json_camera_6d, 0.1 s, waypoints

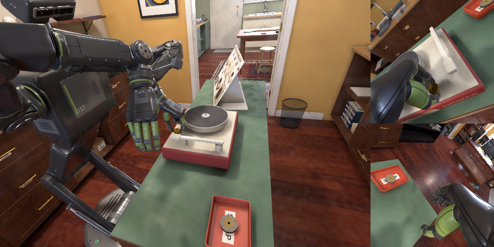R -82 39 510, 9 83 54, 11 53 -84, 59, tips 15 9 124, 21 84 125, 4 84 125, -13 84 122, -27 83 111. L -37 26 785, 9 83 55, -97 -5 25, 12, tips 15 -28 124, 16 -66 125, 6 -44 66, -10 -40 59, -21 -40 54. Base. Camera 1377, -9 -83 -55
{"right": {"position": [-0.082, 0.039, 0.510], "rotation": [0.989, -0.139, 0.043, 0.112, 0.534, -0.838], "gripper": 0.059, "thumb": [0.015, 0.009, 0.124], "index": [0.021, 0.084, 0.125], "middle": [0.004, 0.084, 0.125], "ring": [-0.013, 0.084, 0.122], "little": [-0.027, 0.083, 0.111]}, "left": {"position": [-0.037, 0.026, 0.785], "rotation": [-0.234, 0.553, -0.800, -0.968, -0.055, 0.246], "gripper": 0.012, "thumb": [0.015, -0.028, 0.124], "index": [0.016, -0.066, 0.125], "middle": [0.006, -0.044, 0.066], "ring": [-0.010, -0.040, 0.059], "little": [-0.021, -0.040, 0.054]}, "base": [0.000, 0.000, 0.000]}

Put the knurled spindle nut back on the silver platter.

{"right": {"position": [-0.082, 0.039, 0.510], "rotation": [0.989, -0.138, 0.044, 0.113, 0.540, -0.834], "gripper": 0.059, "thumb": [0.015, 0.010, 0.124], "index": [0.021, 0.084, 0.125], "middle": [0.004, 0.083, 0.125], "ring": [-0.013, 0.085, 0.122], "little": [-0.028, 0.087, 0.110]}, "left": {"position": [-0.041, -0.015, 0.759], "rotation": [-0.221, 0.551, -0.805, -0.971, -0.050, 0.233], "gripper": 0.000, "thumb": [0.016, -0.035, 0.123], "index": [0.017, -0.059, 0.124], "middle": [0.006, -0.045, 0.064], "ring": [-0.010, -0.043, 0.056], "little": [-0.021, -0.041, 0.052]}, "base": [0.000, 0.000, -0.001]}
